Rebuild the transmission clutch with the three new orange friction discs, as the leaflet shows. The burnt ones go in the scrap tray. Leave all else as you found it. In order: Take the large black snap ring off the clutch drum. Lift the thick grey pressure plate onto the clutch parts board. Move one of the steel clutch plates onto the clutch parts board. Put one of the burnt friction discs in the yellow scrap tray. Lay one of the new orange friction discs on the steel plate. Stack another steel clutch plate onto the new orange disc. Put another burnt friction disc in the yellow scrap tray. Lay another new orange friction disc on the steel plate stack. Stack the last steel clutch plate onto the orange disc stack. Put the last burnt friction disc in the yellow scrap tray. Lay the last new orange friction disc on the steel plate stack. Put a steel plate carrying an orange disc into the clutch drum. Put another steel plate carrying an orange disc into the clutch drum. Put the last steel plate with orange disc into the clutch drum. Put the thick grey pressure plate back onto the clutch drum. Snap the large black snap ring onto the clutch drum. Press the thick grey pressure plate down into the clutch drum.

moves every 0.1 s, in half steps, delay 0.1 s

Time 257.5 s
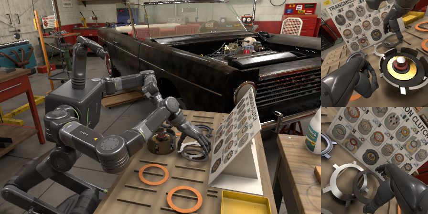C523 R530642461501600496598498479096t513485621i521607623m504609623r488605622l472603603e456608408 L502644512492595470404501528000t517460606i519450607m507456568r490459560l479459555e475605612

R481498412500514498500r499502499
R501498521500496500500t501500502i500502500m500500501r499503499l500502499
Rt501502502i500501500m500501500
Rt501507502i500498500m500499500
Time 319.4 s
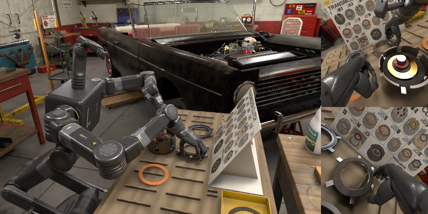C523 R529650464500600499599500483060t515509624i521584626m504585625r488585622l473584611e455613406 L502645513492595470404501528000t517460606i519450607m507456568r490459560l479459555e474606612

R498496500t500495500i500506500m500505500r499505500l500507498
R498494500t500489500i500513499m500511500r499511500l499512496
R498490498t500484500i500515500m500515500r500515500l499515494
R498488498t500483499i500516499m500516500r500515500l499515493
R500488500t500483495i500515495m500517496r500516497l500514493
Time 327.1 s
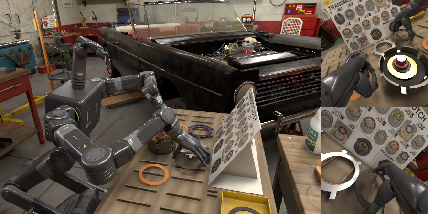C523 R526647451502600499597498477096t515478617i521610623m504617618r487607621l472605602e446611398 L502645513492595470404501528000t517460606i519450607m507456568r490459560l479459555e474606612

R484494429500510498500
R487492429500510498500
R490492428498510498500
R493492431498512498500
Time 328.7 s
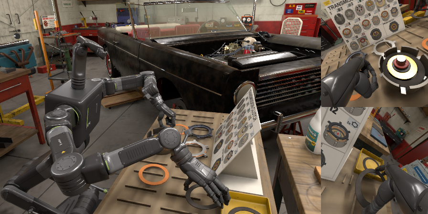C523 R533641394511599493585487449096t515478617i521610623m504617618r487607621l472605602e431610387 L502645512492595471404501528000t517460606i519450607m507456568r490459560l479459555e474606612

R560490471495508493500
R560492473495508493500
R559494475495506495500t500502501i499495502
R555496476495504495500
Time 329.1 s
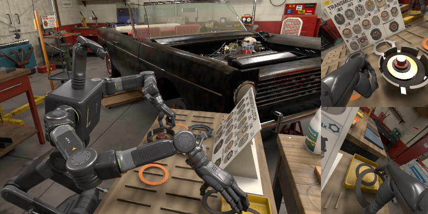C523 R544640388513599490582484445096t515478617i521610623m504617618r487607621l472605602e441609393 L502645512492595471404501528000t517460606i519450607m507456568r490459560l479459555e474606612

R552498479497504495500
R545502484497502495500
R539506490
R528512494497500497500
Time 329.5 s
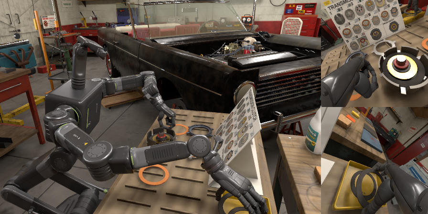C523 R555640383515598488580481443096t515478617i521609623m504617618r487607621l472605602e450608401 L502645512492595471404501528000t517460606i519450607m507456568r490459560l479459555e474606612

R519518498t500502501i501500500m500498501r500502499l500502499
R511520498t500502501m500498502
R493490503500500500500t500504503i500503499m500496503
Rt500504503m500496503
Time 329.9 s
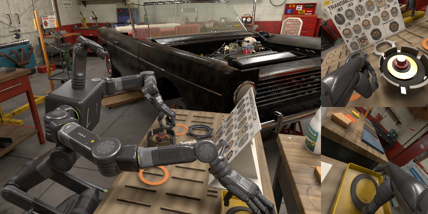C523 R562644381517598487580479443096t515481619i521604625m504616619r487608621l471607601e454609406 L502645513492595471404501528000t517460606i519450607m507456568r490459560l479459555e474606612

Rt500504503m500495503
Rm500495503
Rt500506501i500499500m500499500
Rt500501500i500501499m500498501
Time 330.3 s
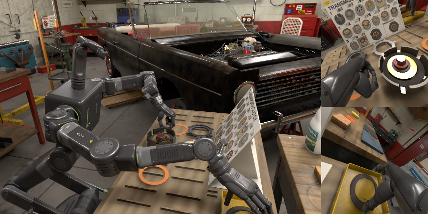C523 R560642381516598487580479443096t515484622i521607624m504611623r487609620l471607601e453608405 L502645513492595471404501528000t517460606i519450607m507456568r490459560l479459555e474606612

R497494503
R495490503
R491484504
R482482506500498500500
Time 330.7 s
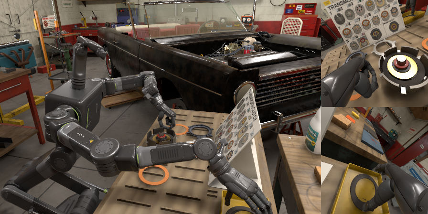C523 R560641381516598487580479443096t515486622i521608623m504609624r487609620l471607601e453608405 L502645513492595471404501528000t517460606i519450607m507456568r490459560l479459555e474606612

R471480510502496502500i500499501
R457482517503494503500
R443484526503492505500
R431488533505490507500
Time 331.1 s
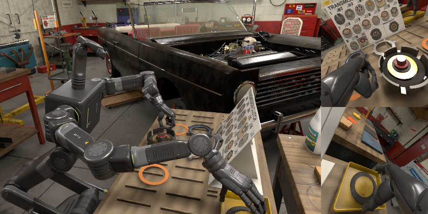C523 R555638383516598488581480445096t515486622i521608623m504608624r487609620l471607601e449608400 L502645513492595471404501528000t517460606i519450607m507456568r490459560l479459555e474606612

R424492536505488507500i500501500
R420496537505486507500
R417500540505482507500
R418500545504480509500i500501499
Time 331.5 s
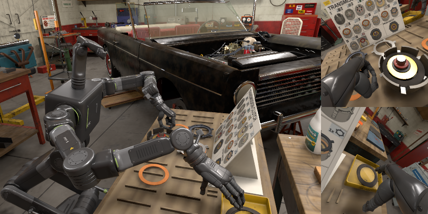C523 R540637390513599492586485451096t515486622i521607624m504608624r487609620l471607601e436608390 L502645513492595471404501528000t517460606i519450607m507456568r490459560l479459555e474606612

R417504551504476509500
R417508557503472507500
R417510559503468507500i500503499
R421510560503468507500i500503499
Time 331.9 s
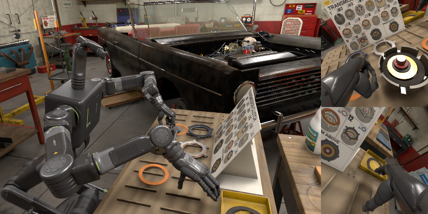C523 R526638398509599495592490463096t515486622i521605625m504608624r487609620l471607601e423609383 L502645512492595471404501528000t517460606i519450607m507456568r490459560l479459555e474606612

R421510560503468507500
R423510560501468506500i500502499
R421508558501468504500
R421508558501468504500i500501499
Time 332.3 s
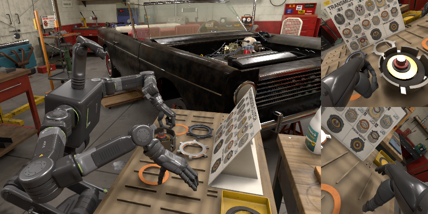C523 R507641411506600497599494487096t515486622i521607624m504608624r487609620l471607601e411609379 L502645512492595471404501528000t517460606i519450607m507456568r490459560l479459555e474607612

R421510558503466507500
R423512558503466507500
R423512558501468506500i501503499
R428510555501472504500
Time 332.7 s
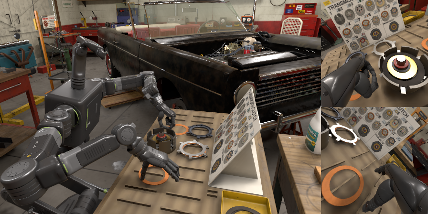C523 R491644423503600499599497510096t515486622i520604625m504608624r487609620l471607601e401608377 L502645512492595471404501528000t517460606i519450607m507456568r490459560l479459555e474607612

R436508547501474504500
R448508537501480504500i500503499
R464504524502486502500
R478500515502492502500
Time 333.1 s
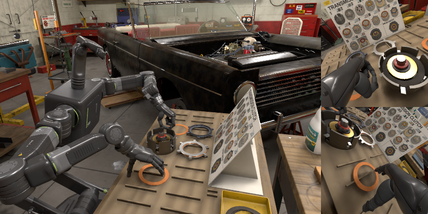C523 R478646432501600499596500527096t515486622i521606624m504608624r487609620l471607601e393606377 L502645513492595471404501528000t517460606i519450607m507456568r490459560l479459555e474607612

R490498508i500501499
R497498503500498500500
hold
Ri500502499
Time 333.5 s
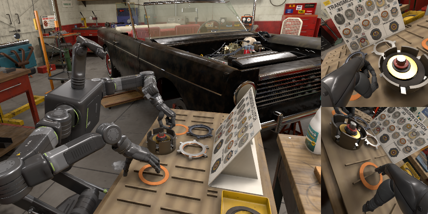C523 R475646434500600500595500531096t515486622i521606624m504608624r487609620l471607601e392606377 L502645512492595471404501528000t517460606i519450607m507456568r490459560l479459555e474607612

hold
Rm500497500
Ri498504499m500481498r500487502l500498501
Rt500501501i496503499m501452484r501457495l503471508
Rt500502501i495501499m502444462r502436468l506442494
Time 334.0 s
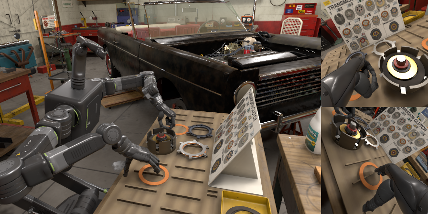C523 R475646434500600500595500531096t515486622i520606624m504594623r487599622l472604602e392606377 L502645512492595471404501528000t517460606i519450607m507456568r490459560l479459555e474607612

Rm502461459r502451450l507439466
Rr502478458l504466454
Rl501492470
Rm500499493l500500490
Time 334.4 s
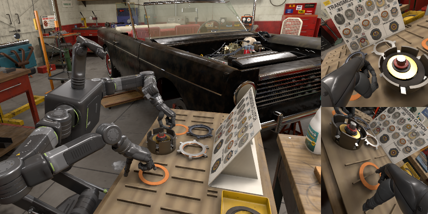C523 R475646434500600500595500531071t515488623i516603625m506544580r490540572l478538567e392606377 L502645512492595471404501528000t517460606i519450607m507456568r490459560l479459555e474607612

Rr500501495l501501495
Rr500501496
Rt500510502i499494501
R498498502t500515501i499489500
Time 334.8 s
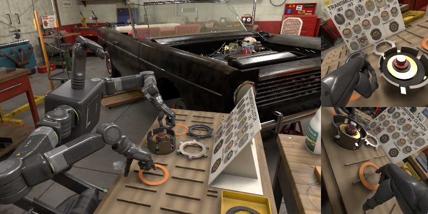C523 R475646434500600500595500531070t515488623i515602625m506544575r490540567l479539560e392606377 L502645512492595471404501528000t517460606i519450607m507456568r490459560l479459555e474607612

R498502502t500515499i500490500
R498504502t500510494i500494498
R498506502t500510488i500493490
R498506502t501510485i501489482
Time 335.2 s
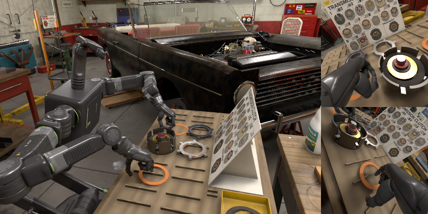C523 R475647434500600500595500531044t515507621i515589625m506544575r490540566l479539560e391606377 L502645512492595471404501528000t517460606i519450607m507456568r490459560l479459555e474607612

R498510502t501510488i501490484
R498512502t501512494i501491492
R500514502t501510498i502490499
R500514502t501504499i501495500
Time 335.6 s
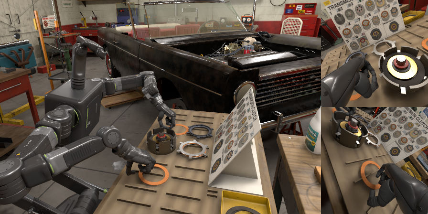C523 R475650434500600500595500531023t517521607i516574608m506544575r490540566l479539560e391606377 L502645512492595471404501528000t517460606i519450607m507456568r490459560l479459555e474607612

R500512502i501495500
R500508502t500499500i500497500
R500504502i500497500
Rt500504500
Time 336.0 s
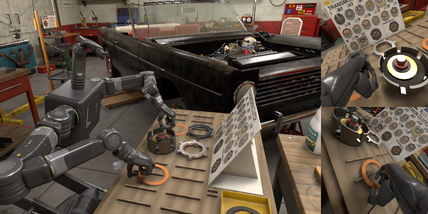C523 R476652434500600500595500531017t517523607i517568608m506544575r490540566l479539560e391607377 L502645512492595471404501528000t517460606i519450607m507456568r490459560l479459555e474607612

Rt500502499i500498499m500500499
Rt500505498i501494498m500500497r500500498l500500498
Rt500499500i500499500m501500500r500500499l500499500
Rt500502500i500498500m501500500r500500499l500500499
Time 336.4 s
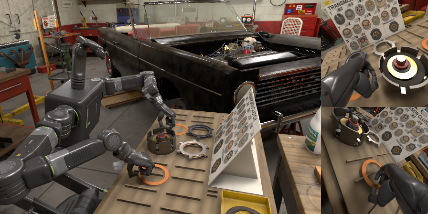C523 R476653434500600500595500531011t517527605i518564607m506544573r490540565l479539559e391607377 L502645512492595471404501528000t517460606i519450607m507456568r490459560l479459555e474607612

R497498503t500501501i500501501m500500502r500500501l500500501
R495500503t500502499i500498499m499500500r499500500l500501500
R496504501t500501500i500501500m499500501r500500501l500500501
R496506501
R496506501
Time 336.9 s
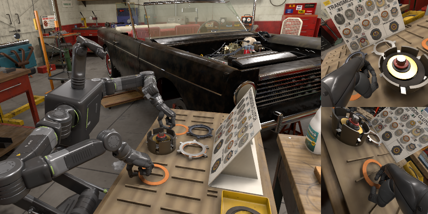C523 R475653434500600500595500531010t517529606i518563607m506543574r490540566l479540559e391607377 L502645512492595471404501528000t517460606i519450607m507456568r490459560l479459555e474607612

R495506503
R498508502
R500508502
R500506502
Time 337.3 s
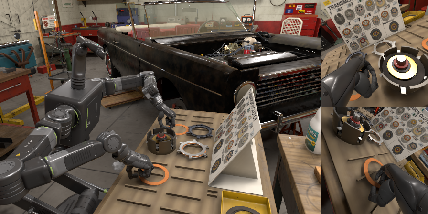C523 R475655434500600500595500531010t517529606i518565607m506543574r490540566l479539560e390607377 L502645512492595471404501528000t517460606i519450607m507456568r490459560l479459555e474607612

hold
R498500502
hold
hold
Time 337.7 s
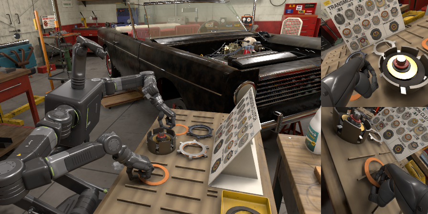C523 R475656434500600500595500531010t517529606i518565607m506543574r490540566l479539560e390607377 L502645512492595471404501528000t517460606i519450607m507456568r490459560l479459555e474607612

hold
Rt500505500i500496500
hold
Ri500496500
Ri500495500
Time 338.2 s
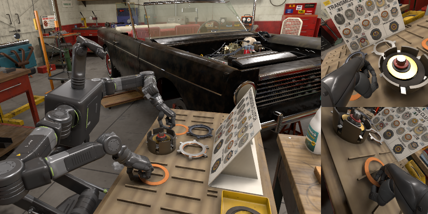C523 R475656434500600500595500531005t517533606i518562608m506543574r490540566l479539560e390607377 L502645512492595471404501528000t517460606i519450607m507456568r490459560l479459555e474607612

Rt500501500
Rt500497500i500499500
Rt501503498i501496498m500500499r500500499l500500499
Rt502508495i502492495m500500497r500500497l501500497
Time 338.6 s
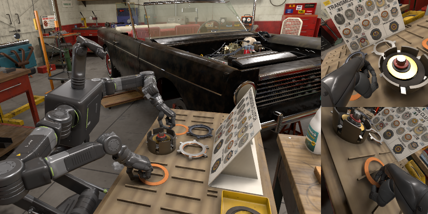C523 R475656434500600500595500531004t517532606i518560608m506543574r490540566l479539560e390607377 L502645512492595471404501528000t517460606i519450607m507456568r490459560l479459555e474607612

Rt501511495i502490494
Rt501509496m500500497r500500497l501501497
Rt500507498i501492496m500500497r500500497
Rt500504499i501495498m500500497r500500497l500500498
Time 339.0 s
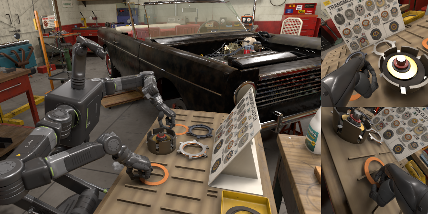C523 R475656434500600500595500531001t518535605i519558607m506543571r490540562l479540556e390607377 L502645512492595471404501528000t517460606i519450607m507456568r490459560l479459555e474607612

Rt500501500i501496499m500500497r500501498l500500498
Rm500500499l500500499
hold
Rt500502499i500497498m500500501r499500501l500500501
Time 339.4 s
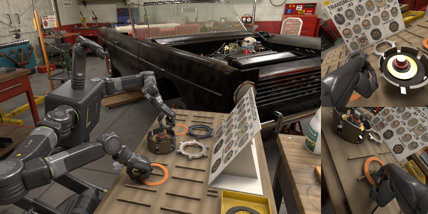C523 R475656434500600500595500531002t518534606i519558608m506543568r490541560l479540554e390607377 L502645512492595471404501528000t517460606i519450607m507456568r490459560l479459555e474607612

hold
Rm500500501l500500501
Rt500503499i501496498
hold
Rt500504498i501495497m500501500
R500496502
R500494502t500505498m500500499r500501499l501500499
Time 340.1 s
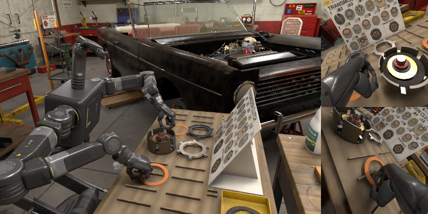C523 R475656434500600500595500531002t518534606i519558608m506543569r490541561l478540555e390607377 L502645512492595471404501528000t517460606i519450607m507456568r490459560l479459555e474607612

R500492502
R500490502t501506497i501493496m500500499
R500488502
R500488502t501508497i502491495m500501498r500501498l500501499
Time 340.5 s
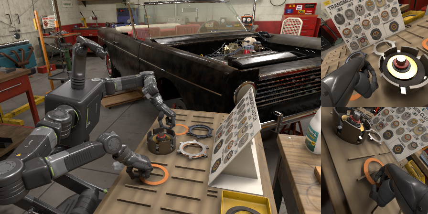C523 R475655434500600500595500531001t518535605i518558608m506544568r490541560l479540555e390607377 L502645512492595471404501528000t517460606i519450607m507456568r490459560l479459555e474607612

R498488502
R498488502t501509497i502490494m500500498l500501499
R498490502
R498492502t500509496i502488493m500500499r500500498l500500499
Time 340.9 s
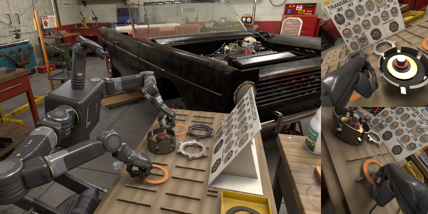C523 R475654434500600500595500531001t518536605i519559609m506544566r490542559l478541553e390607377 L502645512492595471404501528000t517460606i519450607m507456568r490459560l479459555e474607612

hold
Rt500510495i502487491m500501498r500501498l500500498
hold
hold
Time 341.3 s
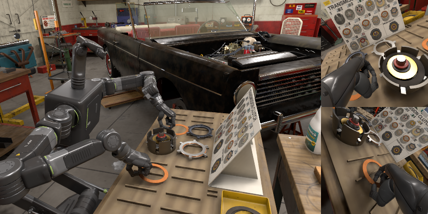C523 R475653434500600500595500531001t518536605i520558609m506545564r490542557l478541552e390607377 L502645512492595471404501528000t517460606i519450607m507456568r490459560l479459555e474607612

R500496502500500498500
R500494502501500496500
R500492502502500492500
R498492502503500488500
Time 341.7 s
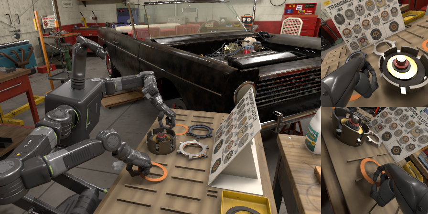C523 R475653434501600500595499531001t518536605i522558609m506545563r490543556l478541551e390606377 L502645512492595471404501528000t517460606i519450607m507456568r490459560l479459555e474607612

R498492502505500487500t502509496i499487491
R498490502505500487500
R498490502506500485500t502505499i499490493
R497490503505500487500t501502500i499493495m500499502r500499501l501500501
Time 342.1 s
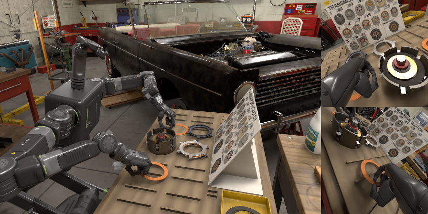C523 R475651434509600503595490531001t517536605i520559609m506545563r490543556l478541551e385605377 L502645512492595471404501528000t517460606i519450607m507456568r490459560l479459555e474607612

R498492502502500490500t501500501i499494496m500499503r500499503l501499502
R498494502502500492500
Rt501503499i502493495m500500503r500499502l500499502
Rt500506497i501495498m500500502
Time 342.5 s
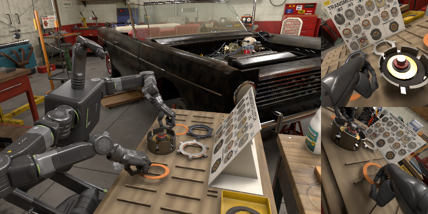C523 R475650434517598505593482531000t518535606i519556607m506544566r490542559l479540553e381604378 L502645512492595471404501528000t517460606i519450607m507456568r490459560l479459555e474607612

Rt499506498m500500501
Rt499499501i499502503m500499507r500499507l501499506
Rt499502502i499499503
Rm500500505
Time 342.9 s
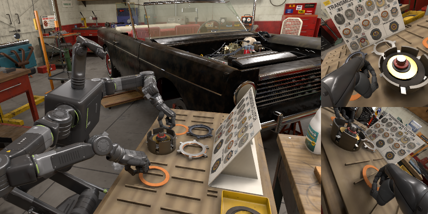C523 R475650434518598505593482531000t518539605i519552606m506543569r490541561l478539556e380603378 L502645512492595471404501528000t517460606i519450607m507456568r490459560l479459555e474607612

Rt500504500i500498500r500500501l500500501
Rt501503499i501497498
Rt501507496i502492495m500500498r500500497l500500498
Rt502511493i503488492m500500497l501500497
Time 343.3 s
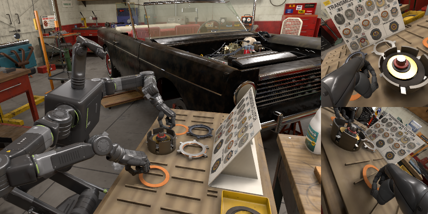C523 R475650434518598505593482531000t518541607i519552608m506543574r490540566l479539560e380603378 L502645512492595471404501528000t517460606i519450607m507456568r490459560l479459555e474607612

Rt501512492i501488492m500500497r500500497
Rm500500497r500500498l501500498
R500498502500502502500t502509494i501492494m500500499
R500498502499506504500t502499498i500502497m500500502r500500501l500500501
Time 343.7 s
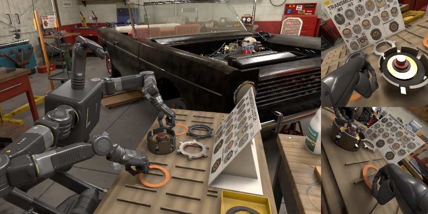C523 R475650434518598505593482531000t517541606i520551608m506543570r490540563l480539557e380603378 L502645512492595471404501528000t517460606i519450607m507456568r490459560l479459555e474607612

R500500502498510508500t501490501i498512499m500500504r500500502l500500503
R500502502497514512500t500488501i497514501m500500504r500501503
R500504502497518514500t499489502r500500502l500500502
R502504502496518516500i499505501r500500502
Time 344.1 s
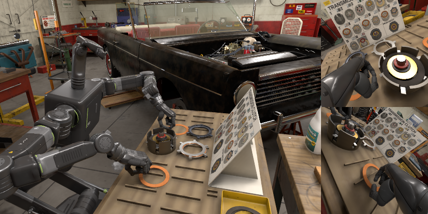C523 R475651434513599504596487525004t518533606i519561607m506543573r490540564l479539559e384605377 L502645512492595471404501528000t517460606i519450607m507456568r490459560l479459555e474607612

R501502504496518516500t500498500
R500502502495516513500
R498504502496512509500
R498508502499508506500
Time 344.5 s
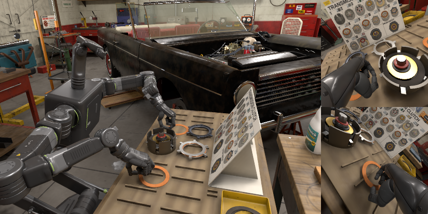C523 R476652434503600501599496514012t517528607i518566608m506543574r490540566l479539560e392607377 L502645512492595471404501528000t517460606i519450607m507456568r490459560l479459555e474607612

R498508502
R498508502
hold
hold
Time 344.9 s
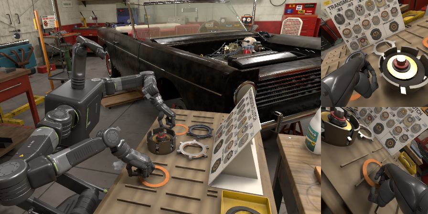C523 R475654434500600500600500509012t517528607i518566608m506543574r490540566l479539560e393608377 L502645512492595471404501528000t517460606i519450607m507456568r490459560l479459555e474607612

hold
R498500502
R498502502
R497504503
R500506502
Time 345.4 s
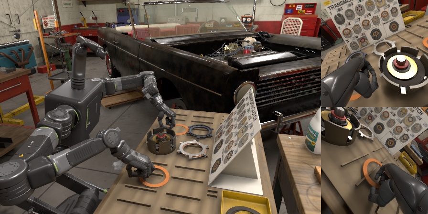C523 R475655434500600500600500509012t517528607i518566608m506543574r490540566l479539560e393608377 L502645512492595471404501528000t517460606i519450607m507456568r490459560l479459555e474607612

R500506502
R498506502
R497504503
hold
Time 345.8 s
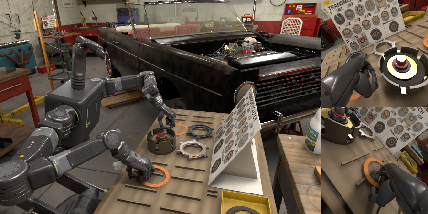C523 R475656434500600500600500509012t517528607i518566608m506543574r490540566l479539560e393608377 L502645512492595471404501528000t517460606i519450607m507456568r490459560l479459555e474607612

hold
R500498502
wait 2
R498498502
Rt500505500i500495500
hold
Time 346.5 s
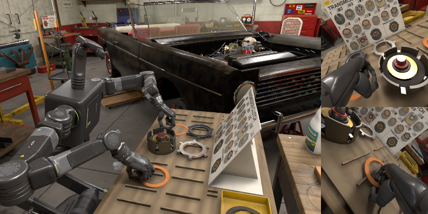C523 R475657435500600500600500509012t517528607i518566608m506543574r490540566l479539560e393608377 L502645512492595471404501528000t517460606i519450607m507456568r490459560l479459555e474607612

Ri500495500
Rt500502500i501495500
Ri501495500
Rt500497499i500499499
